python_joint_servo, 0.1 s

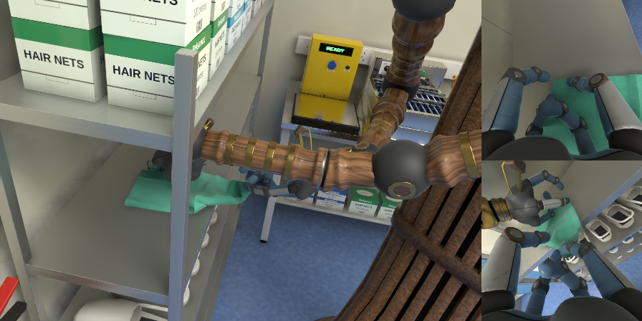R joints -26 -53 -1 140 -63 -72 -96, 325 -383 1004, 63 -63 -45, -32 32 -89, 0, tips 0 -45 179, 9 0 177, 0 -26 113, -10 0 179. L joints -65 47 23 44 25 -68 23, 438 -581 966, -24 -66 -71, -95 31 3, 36, tips 0 27 179, 44 0 179, 2 -29 179, 26 0 114. Torso joints 519. Camera 857 203 1571, -54 -65 -54, -81 57 12
right.servo_j([-0.454, -0.931, -0.016, 2.451, -1.108, -1.263, -1.676])
right.gripper.move(0.000)
right.move_thumb(0.000, -0.045, 0.179)
right.move_index(0.009, 0.000, 0.177)
right.move_middle(0.000, -0.026, 0.113)
right.move_ring(-0.010, 0.000, 0.179)
left.servo_j([-1.130, 0.819, 0.395, 0.764, 0.438, -1.194, 0.399])
left.gripper.move(0.036)
left.move_thumb(0.000, 0.027, 0.179)
left.move_index(0.044, 0.000, 0.179)
left.move_middle(0.002, -0.029, 0.179)
left.move_ring(0.026, 0.000, 0.114)
torso.move(0.519)

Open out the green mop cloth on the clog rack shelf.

right.move_index(0.004, 0.000, 0.174)
right.move_middle(0.000, -0.026, 0.114)
right.move_ring(-0.005, 0.000, 0.176)
left.servo_j([-1.131, 0.820, 0.395, 0.760, 0.435, -1.189, 0.399])
left.gripper.move(0.035)
left.move_thumb(0.000, 0.028, 0.180)
left.move_middle(-0.002, -0.025, 0.179)
left.move_ring(0.025, 0.000, 0.114)
